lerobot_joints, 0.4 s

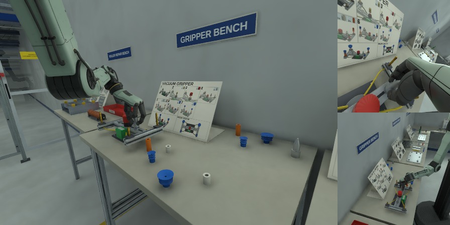R joints -24 17 80 -36 -110 106, 554 83 953, 0 0 -100, 0 -100 0, 19, tips 18 35 148, 31 74 150, 8 73 149, -13 51 67. Torso joints 841. Base. Camera -126 -319 1193, 92 31 -26, 30 -95 -7
{"j1.pos": -24.5, "j2.pos": 17.2, "j3.pos": 79.8, "j4.pos": -35.9, "j5.pos": -110.1, "j6.pos": 106.0, "grip.pos": 17, "thumb_x.pos": 17.7, "thumb_y.pos": 35.1, "thumb_z.pos": 148.2, "index_x.pos": 31.3, "index_y.pos": 73.6, "index_z.pos": 149.7, "middle_x.pos": 8.2, "middle_y.pos": 72.9, "middle_z.pos": 148.5, "ring_x.pos": -13.4, "ring_y.pos": 51.4, "ring_z.pos": 67.0, "t1.pos": 840.6, "forward.pos": 0.0, "left.pos": 0.0, "turn_left.pos": 0.0}

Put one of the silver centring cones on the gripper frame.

{"j1.pos": -25.0, "j2.pos": 11.7, "j3.pos": 87.5, "j4.pos": -37.8, "j5.pos": -101.8, "j6.pos": 89.9, "grip.pos": 20, "thumb_x.pos": 17.5, "thumb_y.pos": 32.0, "thumb_z.pos": 148.3, "index_x.pos": 30.5, "index_y.pos": 76.9, "index_z.pos": 149.8, "middle_x.pos": 8.2, "middle_y.pos": 76.4, "middle_z.pos": 148.8, "ring_x.pos": -13.4, "ring_y.pos": 51.5, "ring_z.pos": 67.0, "t1.pos": 840.5, "forward.pos": 0.0, "left.pos": 0.0, "turn_left.pos": 0.0}
